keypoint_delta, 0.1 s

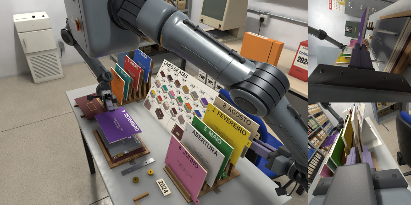R 350 558 557, -50 14 86, 86 21 47, 17. L -209 663 896, 36 0 -93, 0 100 0, 4. Base. Camera 773, 0 57 82, 100 0 0

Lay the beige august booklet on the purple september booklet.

R492503512 L501507500500494500500503500 B500500500
